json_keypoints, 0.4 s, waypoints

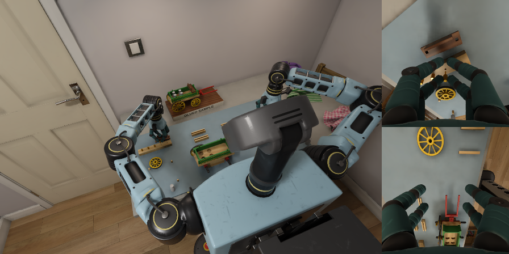R 402 -301 985, 0 0 -100, -100 -3 0, 64, tips 19 -40 131, 19 41 131, -19 40 131, -19 -40 131. L 574 193 865, -9 5 -99, -50 -87 0, 3, tips 19 10 131, 19 -10 131, -19 -11 132, -19 11 132. Base. Camera -100 190 1629, 66 -16 -74, -33 -94 -8
{"right": {"points": [402.4, -301.3, 1105.0, 444.2, -300.0, 984.9, 359.8, -302.2, 985.1], "thumb": [19.0, -39.9, 130.7], "index": [18.6, 40.7, 130.9], "middle": [-18.6, 40.4, 131.1], "ring": [-18.6, -39.9, 130.9]}, "left": {"points": [584.1, 187.2, 984.0, 567.9, 183.2, 864.6, 579.4, 203.4, 864.6], "thumb": [18.6, 9.6, 131.2], "index": [18.6, -9.9, 131.3], "middle": [-18.6, -10.8, 131.9], "ring": [-18.6, 11.3, 132.0]}, "base": [0.0, 0.0, 0.000]}

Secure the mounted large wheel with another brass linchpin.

{"right": {"points": [402.4, -302.5, 1104.9, 444.3, -300.7, 984.8, 360.1, -302.2, 984.9], "thumb": [18.9, -40.7, 130.6], "index": [18.6, 40.9, 130.9], "ring": [-18.6, -40.6, 130.9]}, "left": {"points": [581.4, 181.8, 986.3, 564.6, 178.3, 867.0, 575.9, 198.1, 867.0], "thumb": [18.6, 10.1, 131.1], "index": [18.6, -10.1, 131.3], "middle": [-18.6, -7.8, 130.0], "ring": [-18.6, 7.5, 130.1]}, "base": [0.2, -0.3, 0.000]}
